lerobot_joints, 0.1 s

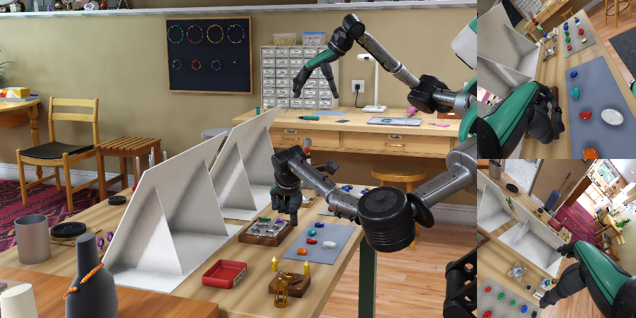R joints 88 55 -44 99 -113 100 -148, 539 -286 326, 0 0 -100, 100 0 0, 96, tips 15 -12 123, 21 106 124, 4 106 125, -13 107 122, -28 104 102. L joints 63 38 -58 94 80 -68 -27, 520 60 44, -1 1 -100, -32 95 1, 4, tips 18 -33 107, 19 -59 108, 6 -45 63, -10 -42 56, -22 -41 51. Torso joints 255. Base. Camera 149 1463 583, 33 -91 -24, -94 -34 -3
{"right_j1.pos": 88.2, "right_j2.pos": 54.6, "right_j3.pos": -43.5, "right_j4.pos": 99.4, "right_j5.pos": -113.4, "right_j6.pos": 100.4, "right_j7.pos": -147.8, "right_grip.pos": 100, "right_thumb_x.pos": 15.0, "right_thumb_y.pos": -12.0, "right_thumb_z.pos": 123.1, "right_index_x.pos": 21.1, "right_index_y.pos": 105.6, "right_index_z.pos": 124.2, "right_middle_x.pos": 4.0, "right_middle_y.pos": 106.2, "right_middle_z.pos": 125.3, "right_ring_x.pos": -12.5, "right_ring_y.pos": 106.7, "right_ring_z.pos": 121.6, "right_little_x.pos": -28.1, "right_little_y.pos": 104.4, "right_little_z.pos": 102.2, "left_j1.pos": 62.9, "left_j2.pos": 38.0, "left_j3.pos": -58.1, "left_j4.pos": 94.0, "left_j5.pos": 80.3, "left_j6.pos": -67.5, "left_j7.pos": -26.9, "left_grip.pos": 4, "left_thumb_x.pos": 17.8, "left_thumb_y.pos": -32.9, "left_thumb_z.pos": 106.6, "left_index_x.pos": 19.2, "left_index_y.pos": -58.9, "left_index_z.pos": 108.2, "left_middle_x.pos": 6.3, "left_middle_y.pos": -44.8, "left_middle_z.pos": 62.6, "left_ring_x.pos": -10.2, "left_ring_y.pos": -42.0, "left_ring_z.pos": 56.0, "left_little_x.pos": -21.8, "left_little_y.pos": -41.4, "left_little_z.pos": 51.0, "t1.pos": 255.1, "forward.pos": 0.0, "left.pos": 0.0, "turn_left.pos": 0.0}

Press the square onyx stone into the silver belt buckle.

{"right_j1.pos": 88.2, "right_j2.pos": 54.6, "right_j3.pos": -43.5, "right_j4.pos": 99.4, "right_j5.pos": -113.4, "right_j6.pos": 100.4, "right_j7.pos": -147.8, "right_grip.pos": 100, "right_thumb_x.pos": 14.9, "right_thumb_y.pos": -11.9, "right_thumb_z.pos": 123.1, "right_index_x.pos": 21.1, "right_index_y.pos": 105.6, "right_index_z.pos": 124.3, "right_middle_x.pos": 3.9, "right_middle_y.pos": 106.2, "right_middle_z.pos": 125.3, "right_ring_x.pos": -12.6, "right_ring_y.pos": 106.7, "right_ring_z.pos": 121.6, "right_little_x.pos": -28.1, "right_little_y.pos": 104.3, "right_little_z.pos": 102.2, "left_j1.pos": 67.9, "left_j2.pos": 30.1, "left_j3.pos": -57.2, "left_j4.pos": 74.5, "left_j5.pos": 90.2, "left_j6.pos": -75.7, "left_j7.pos": -52.9, "left_grip.pos": 0, "left_thumb_x.pos": 18.0, "left_thumb_y.pos": -40.6, "left_thumb_z.pos": 102.5, "left_index_x.pos": 19.5, "left_index_y.pos": -51.2, "left_index_z.pos": 104.5, "left_middle_x.pos": 6.3, "left_middle_y.pos": -44.8, "left_middle_z.pos": 62.5, "left_ring_x.pos": -10.6, "left_ring_y.pos": -42.3, "left_ring_z.pos": 55.6, "left_little_x.pos": -21.3, "left_little_y.pos": -40.8, "left_little_z.pos": 51.2, "t1.pos": 255.1, "forward.pos": 0.0, "left.pos": 0.0, "turn_left.pos": 0.0}
